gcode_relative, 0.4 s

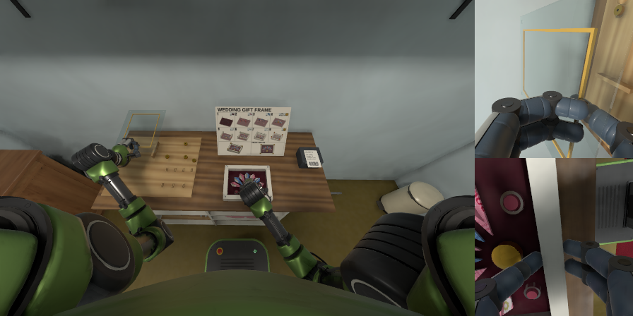R 381 -56 845, -3 1 -100, -100 3 3, 20, tips 0 -19 145, 12 17 147, -12 18 146. L 578 482 1061, 93 1 -38, -38 0 -93, 0, tips 0 24 145, 12 19 116, -12 19 116. Base. Head 0 57. Camera 115 -1 1654, 53 0 -85, 0 -100 0

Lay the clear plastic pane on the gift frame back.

T1 G91 G1 X0.0 Y0.0 Z0.0 A0.0 B0.0 C0.0 S31.2
T1 M100 (thumb) 0.0 -7.1 0.5
T1 M100 (index) 0.0 5.4 0.3
T1 M100 (middle) 0.0 4.9 0.3
T2 G91 G1 X0.0 Y0.0 Z0.0 A0.0 B0.0 C0.0 S0.6
